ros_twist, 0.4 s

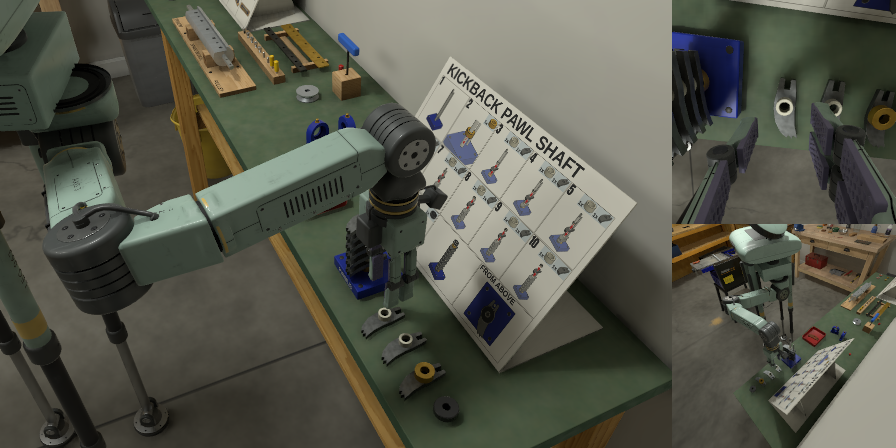R 674 -227 88, 0 0 -100, 45 -90 0, 44. Base. Camera 545 -843 761, 7 74 -67, 100 -9 0

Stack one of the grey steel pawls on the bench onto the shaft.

twist: {linear: {x: 0.000, y: -0.001, z: -0.081}, angular: {x: 0.00, y: 0.00, z: 0.00}}
gripper: {position: 0.044}
cmd_vel: {linear: {x: 0.000, y: 0.000}, angular: {z: 0.000}}
